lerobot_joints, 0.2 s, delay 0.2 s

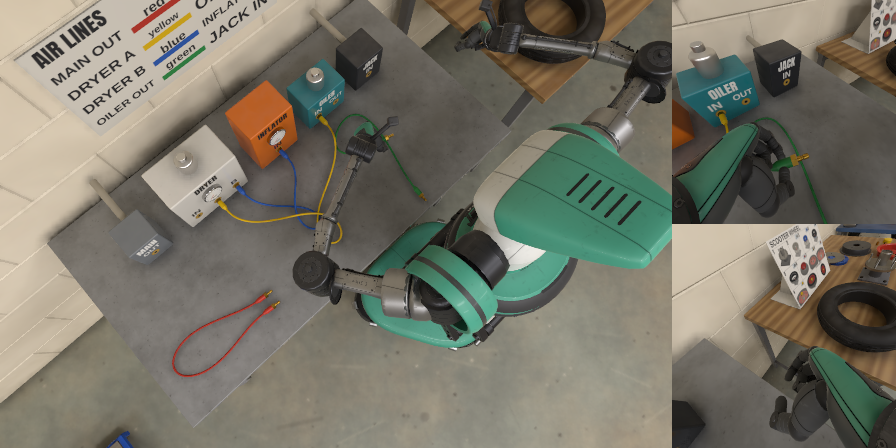R joints 14 95 -23 119 54 -56 133, 486 -413 158, 50 39 -77, 26 -92 -30, 13, tips 18 27 106, 17 67 107, 7 44 74, -10 40 66, -22 39 59. L joints 66 36 -77 107 66 -59 64, 429 -44 100, -37 -41 -83, -92 30 26, 1, tips 17 -35 105, 18 -58 108, 6 -45 63, -10 -42 56, -22 -41 51. Torso joints 314. Base. Camera 124 448 1347, 17 -17 -97, -69 -72 1
{"right_j1.pos": 14.1, "right_j2.pos": 95.3, "right_j3.pos": -22.8, "right_j4.pos": 118.5, "right_j5.pos": 54.5, "right_j6.pos": -56.4, "right_j7.pos": 133.0, "right_grip.pos": 14, "right_thumb_x.pos": 17.5, "right_thumb_y.pos": 27.4, "right_thumb_z.pos": 106.3, "right_index_x.pos": 17.3, "right_index_y.pos": 66.9, "right_index_z.pos": 107.5, "right_middle_x.pos": 6.6, "right_middle_y.pos": 43.9, "right_middle_z.pos": 74.4, "right_ring_x.pos": -10.1, "right_ring_y.pos": 40.1, "right_ring_z.pos": 66.3, "right_little_x.pos": -21.7, "right_little_y.pos": 39.4, "right_little_z.pos": 59.2, "left_j1.pos": 66.1, "left_j2.pos": 36.3, "left_j3.pos": -76.5, "left_j4.pos": 106.7, "left_j5.pos": 65.5, "left_j6.pos": -58.6, "left_j7.pos": 63.9, "left_grip.pos": 1, "left_thumb_x.pos": 16.9, "left_thumb_y.pos": -35.0, "left_thumb_z.pos": 105.4, "left_index_x.pos": 18.5, "left_index_y.pos": -57.5, "left_index_z.pos": 107.7, "left_middle_x.pos": 6.2, "left_middle_y.pos": -45.0, "left_middle_z.pos": 63.0, "left_ring_x.pos": -10.5, "left_ring_y.pos": -42.3, "left_ring_z.pos": 55.8, "left_little_x.pos": -21.9, "left_little_y.pos": -41.5, "left_little_z.pos": 50.7, "t1.pos": 313.9, "forward.pos": 0.0, "left.pos": 0.0, "turn_left.pos": 0.0}

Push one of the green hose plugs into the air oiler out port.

{"right_j1.pos": 14.1, "right_j2.pos": 95.3, "right_j3.pos": -22.8, "right_j4.pos": 118.6, "right_j5.pos": 54.6, "right_j6.pos": -56.4, "right_j7.pos": 133.0, "right_grip.pos": 14, "right_thumb_x.pos": 17.7, "right_thumb_y.pos": 26.9, "right_thumb_z.pos": 106.4, "right_index_x.pos": 17.2, "right_index_y.pos": 66.7, "right_index_z.pos": 107.5, "right_middle_x.pos": 6.6, "right_middle_y.pos": 44.0, "right_middle_z.pos": 74.5, "right_ring_x.pos": -10.2, "right_ring_y.pos": 40.1, "right_ring_z.pos": 66.5, "right_little_x.pos": -21.2, "right_little_y.pos": 39.6, "right_little_z.pos": 58.4, "left_j1.pos": 66.1, "left_j2.pos": 30.9, "left_j3.pos": -76.7, "left_j4.pos": 106.0, "left_j5.pos": 48.7, "left_j6.pos": -69.2, "left_j7.pos": 100.6, "left_grip.pos": 0, "left_thumb_x.pos": 20.3, "left_thumb_y.pos": -56.2, "left_thumb_z.pos": 91.6, "left_index_x.pos": 23.5, "left_index_y.pos": -36.2, "left_index_z.pos": 92.1, "left_middle_x.pos": 6.2, "left_middle_y.pos": -44.3, "left_middle_z.pos": 62.6, "left_ring_x.pos": -10.7, "left_ring_y.pos": -42.6, "left_ring_z.pos": 55.6, "left_little_x.pos": -21.4, "left_little_y.pos": -41.5, "left_little_z.pos": 50.7, "t1.pos": 313.6, "forward.pos": 0.1, "left.pos": 0.0, "turn_left.pos": 0.0}
